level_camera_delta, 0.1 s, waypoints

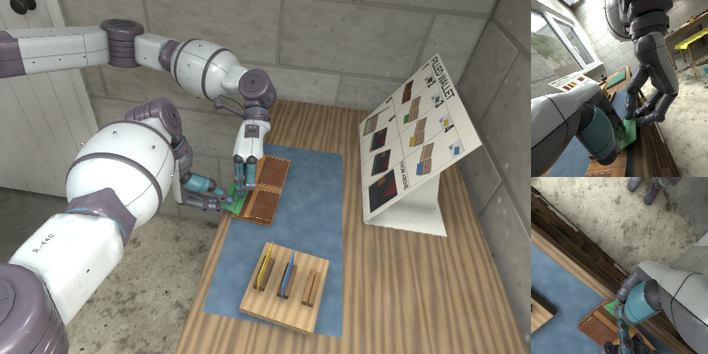R -63 608 575, 87 49 3, -49 87 7, 0, tips 22 51 153, 29 66 154, 6 66 154. L -22 600 604, -3 94 -34, -2 34 94, 0, tips 30 -54 100, 26 -60 154, 8 -54 94. Base. Camera 632, 4 67 74, 100 -5 0

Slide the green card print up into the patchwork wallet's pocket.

R499500500500501500500t503525489i500482492m500492496 L501503499500500500500t501500501i499500500m500500500 B500500500
